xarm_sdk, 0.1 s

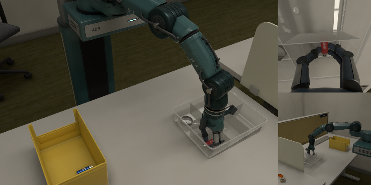R 634 123 19, 6 1 -100, 100 0 6, 13, tips 0 -14 122, 10 14 123, -10 13 123. Camera 1018 -356 707, -67 38 -64, 50 87 -1
arm.set_servo_cartesian([633.6, 123.1, 19.2, 176.5, -0.7, 89.9])
arm.set_gripper_position(107)
arm.move_thumb(0.0, -14.2, 122.5)
arm.move_index(9.7, 13.8, 122.6)
arm.move_middle(-9.7, 13.2, 123.1)

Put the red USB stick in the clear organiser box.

arm.set_servo_cartesian([633.5, 123.0, 19.2, 176.5, -0.7, 89.9])
arm.set_gripper_position(0)
arm.move_thumb(0.0, -13.2, 122.0)
arm.move_index(9.7, 13.3, 122.1)
arm.move_middle(-9.7, 12.7, 122.6)
